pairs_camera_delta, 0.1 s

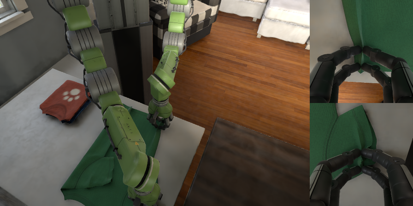R -30 325 665, 1 65 76, 91 31 -27, 0, tips 18 -8 143, 18 7 143, -18 7 143, -18 -8 143. L 22 91 863, 0 65 76, -91 -31 27, 0, tips 18 8 143, 18 -7 143, -18 -8 143, -18 7 143. Base. Camera 1490, 0 -65 -76

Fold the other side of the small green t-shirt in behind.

R: position x=-2 y=+2 z=+4 rotation rx=+0.1 ry=-0.1 rz=+0.1 thumb thumb_x=+0 thumb_y=+16 thumb_z=-8 index index_x=+0 index_y=-25 index_z=-15 middle middle_x=+0 middle_y=-26 middle_z=-16 ring ring_x=+0 ring_y=+27 ring_z=-16 | L: position x=-2 y=+1 z=+4 rotation rx=+0.3 ry=+0.1 rz=+0.1 thumb thumb_x=+0 thumb_y=-17 thumb_z=-9 index index_x=+0 index_y=+25 index_z=-14 middle middle_x=+0 middle_y=+26 middle_z=-15 ring ring_x=+0 ring_y=-25 ring_z=-14 | base forward=+0 left=+0 turn_left=+0.0
